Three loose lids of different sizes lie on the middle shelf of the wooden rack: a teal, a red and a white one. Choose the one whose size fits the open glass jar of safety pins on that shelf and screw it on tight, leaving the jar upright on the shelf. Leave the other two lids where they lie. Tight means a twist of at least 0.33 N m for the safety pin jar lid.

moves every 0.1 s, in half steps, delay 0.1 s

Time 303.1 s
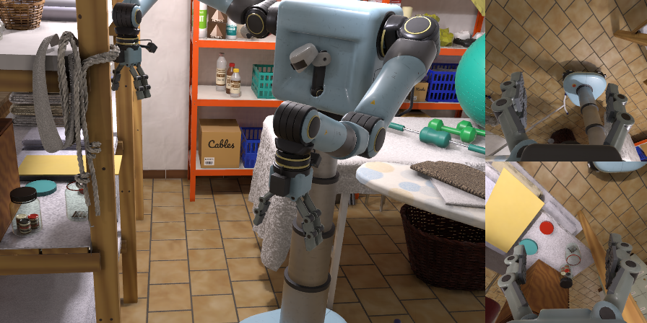C522 R422603623500600500580500440104e448520694 L528625465500600500420500560104e574592525

hold
R500500502500498500500
R497508504500494500500
R490520508498484502500
R483534513498474502500
R480548519498464502500 L502498502
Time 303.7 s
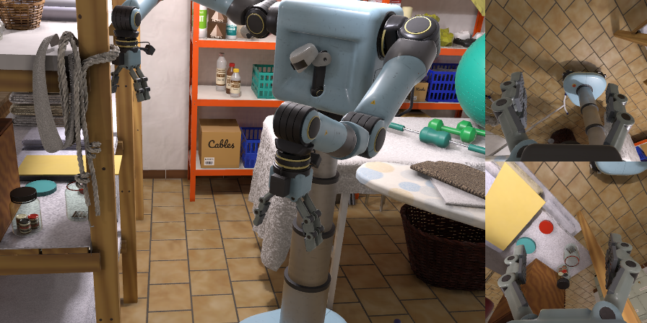C522 R420605624500600499584500446104e448523695 L528625465500600500420500560104e574592525

R479562523497458504500
R481576525497452504500
R483588525499446504500e512608525
R489596526501444504500e519610520
R500600522502446502500
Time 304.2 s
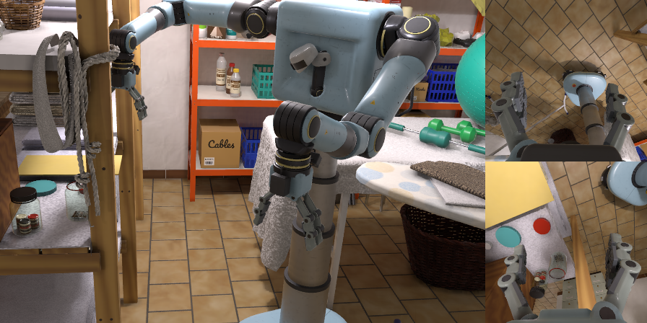C522 R415625630499600497599501487104e449547702 L528625465500600500420500560104e574592525

R508598520504448503500
R515594517504450503500
R520586514504456501500
R522574510504464499500
R521558506502472498500
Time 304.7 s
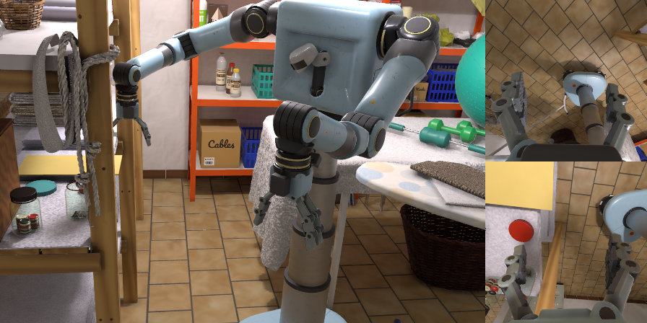C522 R418650635500600499595501531104e457577704 L528625465500600500420500560104e574592525

R518538503502480500500
R510518502502490500500
hold
R500500500
hold
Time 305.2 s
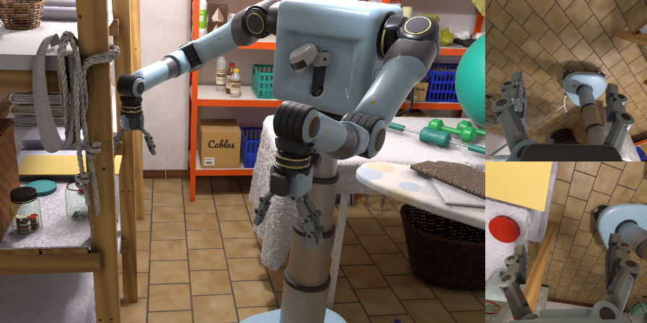C522 R421657635500600500590500543104e462587702 L528625465500600500420500560104e574592525

hold
R480504490500490500484
R457512478500478500500
R437518466500470500500
R426520462500466502500
